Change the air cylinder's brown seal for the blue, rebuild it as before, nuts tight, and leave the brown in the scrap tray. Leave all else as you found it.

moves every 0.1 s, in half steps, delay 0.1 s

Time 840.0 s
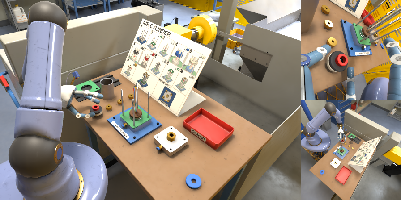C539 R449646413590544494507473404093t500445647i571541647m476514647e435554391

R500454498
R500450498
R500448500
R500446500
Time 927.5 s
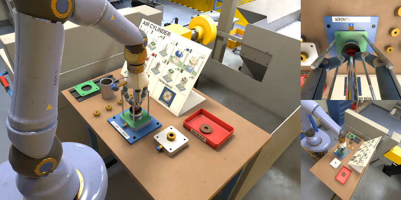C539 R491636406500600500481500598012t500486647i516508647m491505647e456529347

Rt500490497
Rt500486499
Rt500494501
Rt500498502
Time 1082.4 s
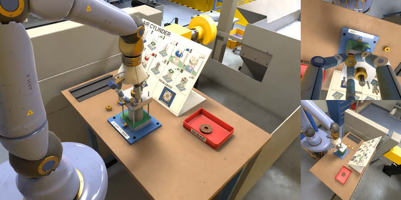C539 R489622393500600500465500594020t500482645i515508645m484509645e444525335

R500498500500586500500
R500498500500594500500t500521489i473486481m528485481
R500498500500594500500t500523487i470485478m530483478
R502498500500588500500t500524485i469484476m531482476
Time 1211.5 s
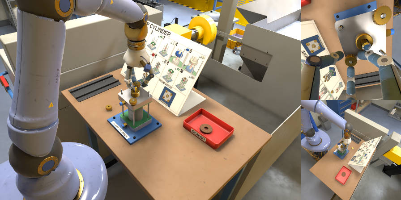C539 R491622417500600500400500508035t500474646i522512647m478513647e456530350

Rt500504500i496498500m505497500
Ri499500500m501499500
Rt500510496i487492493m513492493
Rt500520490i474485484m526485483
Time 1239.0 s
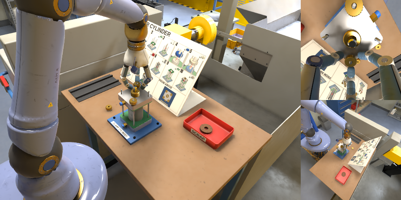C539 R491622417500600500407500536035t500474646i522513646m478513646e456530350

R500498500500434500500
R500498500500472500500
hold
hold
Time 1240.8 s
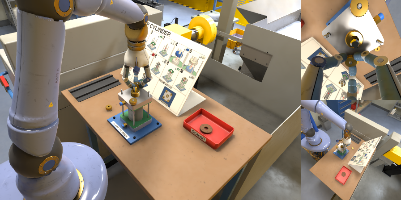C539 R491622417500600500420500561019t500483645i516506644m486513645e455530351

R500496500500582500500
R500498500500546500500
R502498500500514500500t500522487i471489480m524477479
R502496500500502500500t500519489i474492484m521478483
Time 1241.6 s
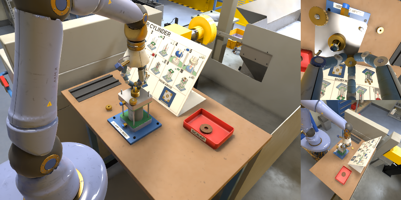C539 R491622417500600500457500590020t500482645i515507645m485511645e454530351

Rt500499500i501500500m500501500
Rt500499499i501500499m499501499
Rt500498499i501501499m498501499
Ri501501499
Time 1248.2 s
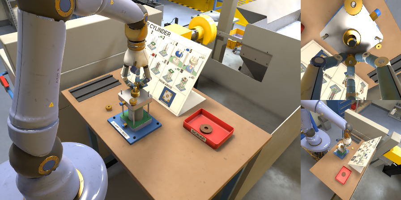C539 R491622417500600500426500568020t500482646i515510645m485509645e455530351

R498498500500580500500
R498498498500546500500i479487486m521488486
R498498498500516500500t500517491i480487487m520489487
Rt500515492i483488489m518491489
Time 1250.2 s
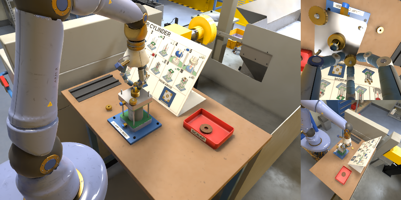C539 R491622417500600500457500590028t500477646i518512645m481510645e454530351

R500498498500458500500t500498501i504501502
R500498498500424500500t500498501m498502501
R500500498500408500500i502500501
R500500500500406500500i501500500e500500500
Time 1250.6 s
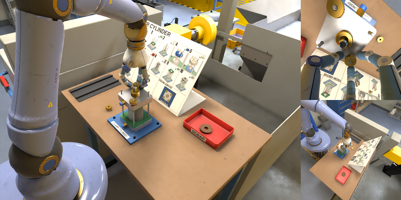C539 R491622417500600500420500560034t500474646i522513647m478513646e455530350

R500500500500408500500
R500500500500420500500
R500500498500454500500
R500500500500484500500
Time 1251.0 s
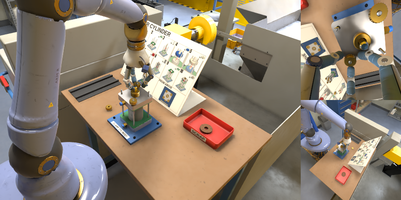C539 R491622417500600500400500509035t500474647i522513646m478513646e456530350

hold
hold
Rt500503500i498499500m502499500
Rt500505500i496498500m504498500
Rt500505500
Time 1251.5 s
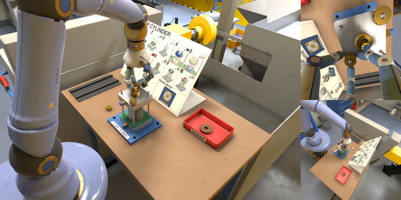C539 R491622417500600500400500507033t500476647i521512646m479512646e456530350

Rt500504500i496498500m504498500
Rt500505498i494496497m506496497
Rt500515492i482489489m518489489
R500498500500510500500t500520489i478487485m523486485
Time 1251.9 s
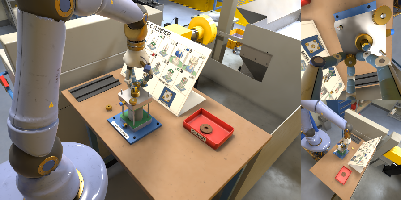C539 R491622417500600500400500507023t500480646i516509645m483510646e456530350

R500496500500542500500
R500496500500576500500t500522488i475486483m526484482
R500496500500592500500t500525485i472485479m528481478
R500496500500594500500t500526484i470484477m529480475
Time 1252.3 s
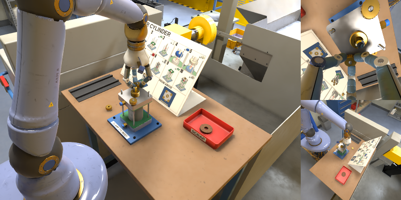C539 R491622417500600500411500546016t500483645i513506643m487510644e455530351

R500496500500592500500t500525485i471485478m528481477
R500496498500580500500t500524486i472486479m527481478
R500496498500546500500t500523487i473487481m525481480
R500496498500516500500t500521488i474488482m524481481
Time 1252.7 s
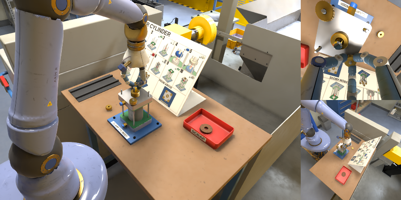C539 R491622417500600500454500589016t500484644i513506643m488511644e454530351

Rt500518490i478490485m520483484
Rt500513494i484493491m514486490
Rt500510496i487494494m512490493
Rt500503498i496498498m504497498
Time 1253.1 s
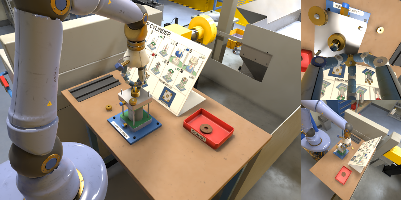C539 R491622417500600500457500590016t500483645i513507644m487510644e454530351

Rt500500499i500500499m501501500
Rt500499499i501500499m500501499
Rt500499499i501500499m499501499
Rt500498500i501500500m499500499
Rt500497500i502501500m498500499
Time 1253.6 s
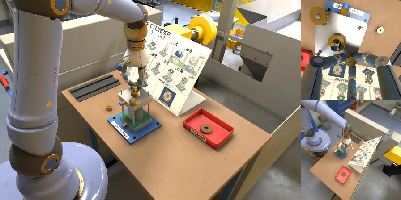C539 R491622417500600500457500590022t500481644i516508644m485513645e454530351

Rm498500500
R500500500500490500500t500499500m499500500
R500500500500458500500
R500498500500426500500t500498501i503502501m497500501
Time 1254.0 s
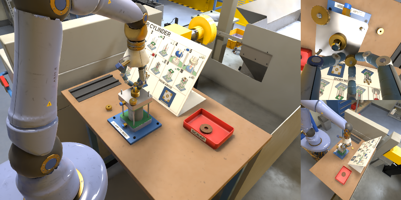C539 R491622417500600500445500584025t500479644i517509644m483513644e454530351

R498498500500408500500t500497502i504503502m496500502
R498500500500406500500
R500500500500408500500t500498501m497500501
R500500500500420500500t500498501i501501501
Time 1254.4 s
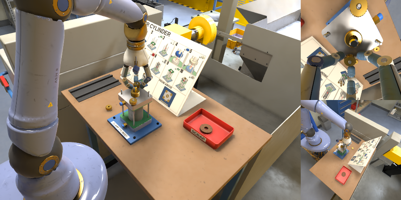C539 R491622417500600500404500529032t500476646i521512646m479513646e455530350

R500498500500452500500t500498500
Ri501501500
Ri501501500m499500500
hold
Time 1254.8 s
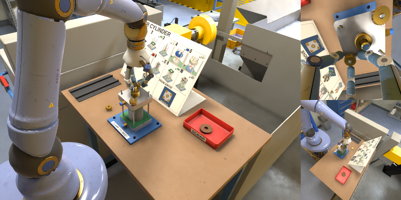C539 R491622417500600500400500508036t500474646i522513646m478513646e456530350

Rt500503500i497499500m502499500
Rt500504500i496498500m504498500
Rt500504500
Rt500504500i496498500m504498500
Rt500505499i494496498m506497498
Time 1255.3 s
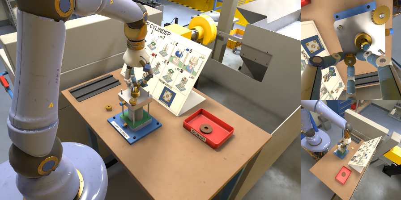C539 R491622417500600500400500508027t500478646i518511646m482511646e456530350

Rt500517492i479488488m521488488
Rt500526485i470482477m531482477
Rt500519490i478487485m523487485
R500498498500508500500t500516492i481488488m520488488
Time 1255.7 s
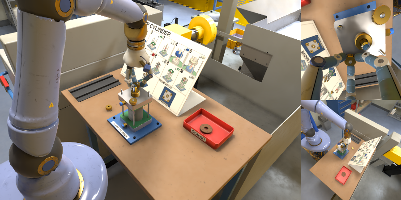C539 R491622417500600500400500508020t500481645i515509645m484509645e456530350

R500498498500542500500m519489488
R500498500500576500500
R500498500500590500500t500518491i479487486m522487486
R500498498500594500500t500518490i479487485m522487485
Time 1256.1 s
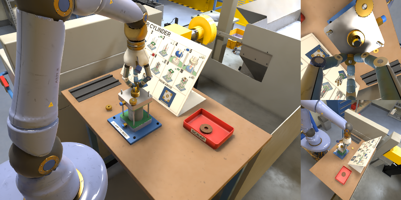C539 R491622417500600500415500553017t500482645i513508644m486508644e455530351

R500498498500592500500t500520488i477486483m523486483
R500498498500580500500t500519489i478486484m522486484
R500498498500548500500t500518490m522486485
Rt500519490m523485484
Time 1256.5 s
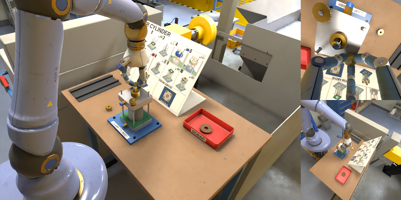C539 R491622417500600500457500590016t500483644i513509644m486509644e454530351

Rt500519489i477485483m523485483
hold
Rt500514493i483489489m517489489
Rt500504498i495496497m505497497
Rt500499500i501500500m499500500
Rt500499500i501501500m499500500
R500498498t500498500i501501500m499500500
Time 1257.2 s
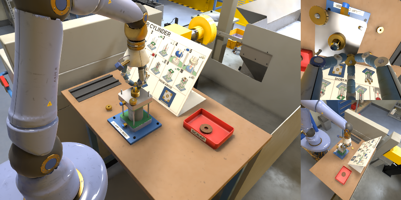C539 R491622417500600500457500590021t500481645i515510645m484510645e454530351

Rt500498500i501501500m499500500
Rt500493500i507503500m494503500
Rt500493501i509504501m492504501
Rt500494501m492504501
Rt500496501m496502501
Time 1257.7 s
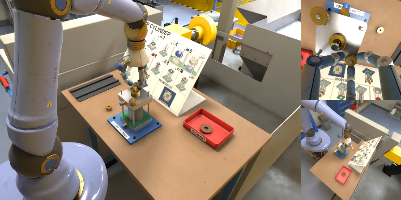C539 R491622417500600500457500590035t500474645i522513645m478513646e454530351

R500496500i502501501m498501501
R500488500
R500476500
R500466500
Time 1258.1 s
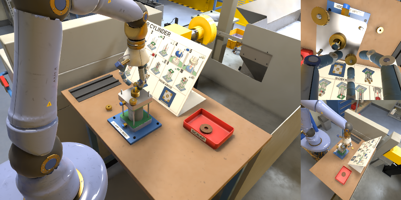C539 R491620417500600500457500590042t500471646i525515646m475515647e453529350

R498460500
R492456501
R481458504
R463476510500498500500
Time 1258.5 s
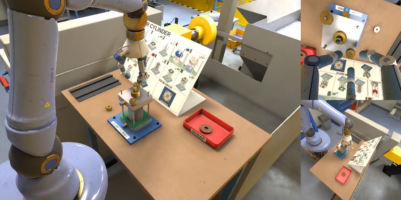C539 R490611417500600500457500590042t500471646i525515646m475515647e451528348

R448492515500496500500
R438500515500496500500
R434502515500496500500
R432504517500496502500
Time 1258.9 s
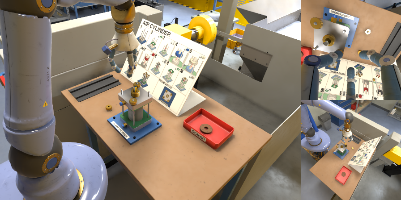C539 R478609420501600500455500589042t500471646i525515646m475515647e448528347

R431510521500496502500
R438524517500496500500
R446538512500496500500
R465552508500496502500
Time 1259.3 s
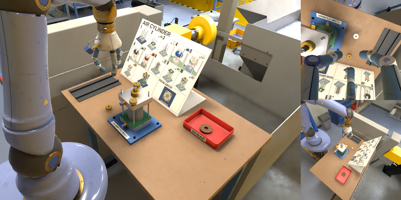C539 R464613424501600500452500588042t500471646i525515646m475515647e446528349

R483564504500494502500
R496568500
R498566498502496500500
R500562500502496500500
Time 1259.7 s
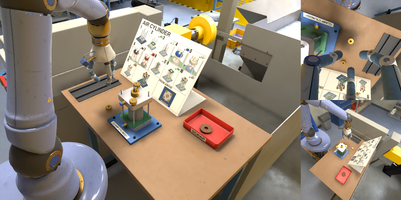C539 R460627425500600499449501586042t500471646i525515646m475515647e448530354

R502560502500496500500
R502558500
R502554498
R500546498
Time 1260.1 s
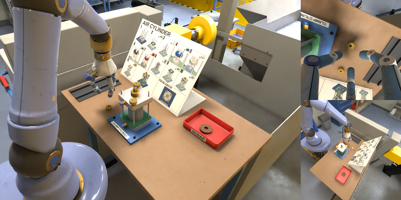C539 R460640425500600499447501585042t500471646i525515646m475515647e450532360

R498540500
R498534500
R500526500
R500514500
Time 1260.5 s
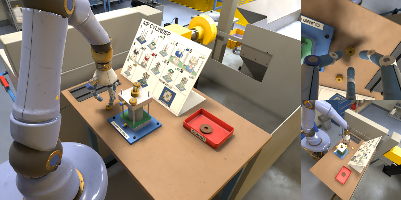C539 R460649425500600499447501585042t500471646i525515646m475515647e452535364

hold
hold
hold
R500502500
R500506498
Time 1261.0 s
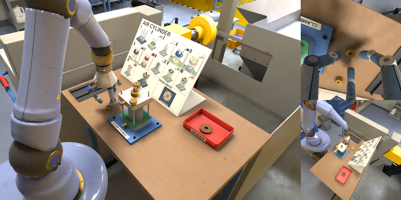C539 R460650425500600500447500585042t500471646i525515646m475515647e452535364

R500510496
R500512498
R500510498
R502510498
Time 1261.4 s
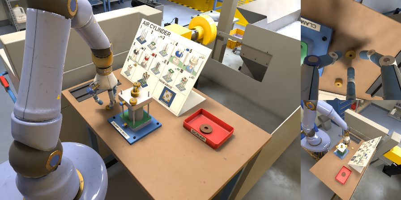C539 R460653425500600499447500585042t500471646i525515646m475515647e452535366

R502510498
R500510500
R500510500
R500510500
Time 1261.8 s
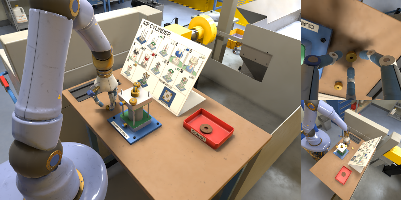C539 R460655425500600499447500585042t500471646i525515646m475515647e453536367

R500510500
R500510498
R498510498
hold
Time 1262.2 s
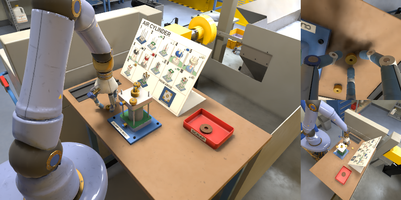C539 R460657424500600499447500585042t500471646i525515646m475515647e453537368

hold
hold
Rt500505500i495497500m504497500
Rt500510500i492495500
Rt500504500i496497500m505497500
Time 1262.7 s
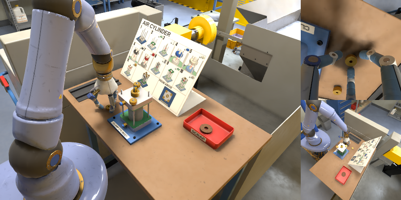C539 R460658424500600500447500585037t500474646i523514647m477513647e453537368

Rt500504500i496497500m505498500
Rt500502500i497498500m505498500
Rt500505498i493496497m507496497
Rt500517492i479488487m521488487
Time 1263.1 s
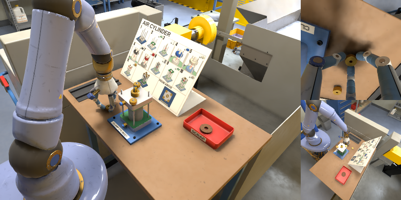C539 R460658424500600500447500585025t500480646i517510647m482511647e453537368

Rt500522488i473484481m527484481
Rt500522489i474485482
Rt500523486i471483479m527484480
Rt500524487
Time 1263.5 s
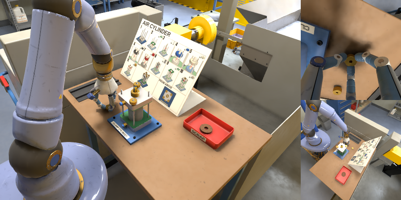C539 R460658424500600500447500585020t500482645i515509645m485509645e453537368

Rt500523487m527485481
Rt500517492i479486487m520489488
Rt500515492i481487488m518490489
hold
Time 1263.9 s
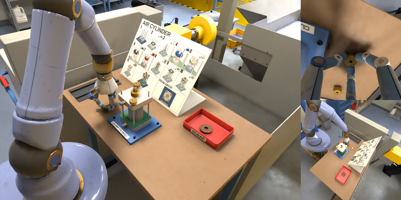C539 R460658424500600500447500585020t500482645i516509645m485509645e453537368

R500492500t500515492m518490490
R500482500
R500472500
R500464500
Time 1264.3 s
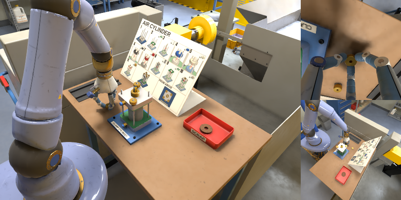C539 R460654424500600500447500585020t500482645i516509645m484509645e452536366

R500458500
R498454500
R498450500
R500444500
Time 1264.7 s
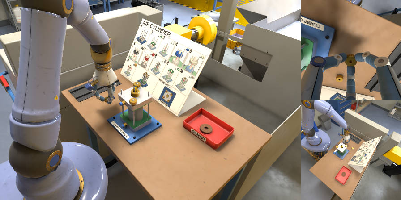C539 R460644424500600500447500585020t500482645i516509645m484509645e450533360

R500440502t500517492i480486487m519489489
R500436502t500518491i478485486m520488488
R500436502500496500500t500520489i476484483m523487485
R500434500500492500500t500522487i473483481m525486483
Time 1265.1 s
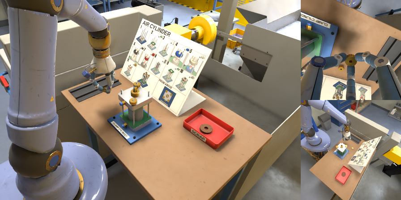C539 R460630425500600500446500584020t500482645i516509645m485509645e448530354

R502432500500488500500t500522488m524486484
R504434500498482500500i474483481
R511438493498478500500
R520442482500478500500
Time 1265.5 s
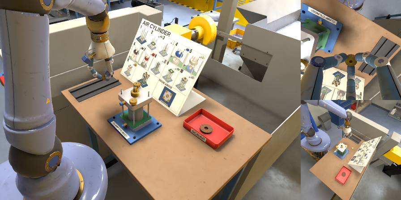C539 R461616424500600500436500577020t500482645i516509645m485509645e446528349

R529458469500480500500
R538480460500480500500
R543494456498480500500
R541494456498482500500
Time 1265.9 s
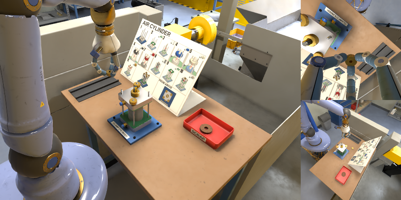C539 R469610416500600500425500566020t500482645i516509645m485509645e444526341

R537496458500482500500
R535500459500484500500
R530508465498490500500
R521518476
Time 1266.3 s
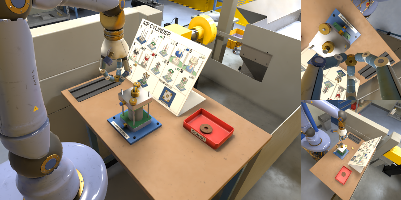C539 R476610407500600500418500557020t500482645i516509645m485509645e443525337

R511522487
R505524494
R500518498
R498508500
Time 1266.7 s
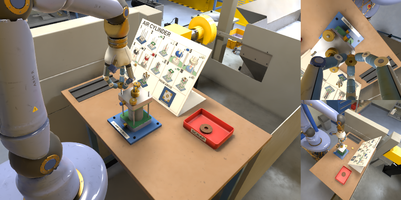C539 R478615406500600500418500557020t500482645i516509645m485509645e443525337

hold
hold
R502500500
R504500500i475482482m524487485
R504500502
